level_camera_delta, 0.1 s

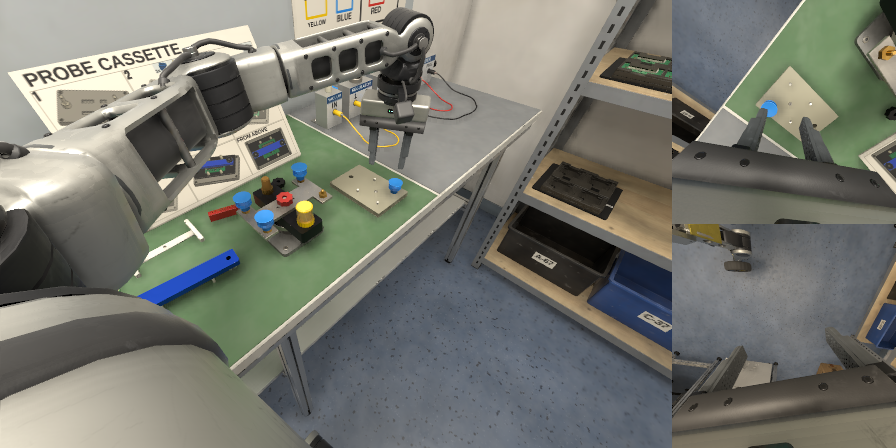R 482 217 -50, 0 100 0, 39 0 92, 110. L 100 323 490, -1 100 -1, -96 0 27, 46. Base. Head 36 46. Camera 423, 0 72 70, 100 0 0

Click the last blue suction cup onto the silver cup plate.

R500500500500500500500 L524532504501510499500 B500500500 E499500
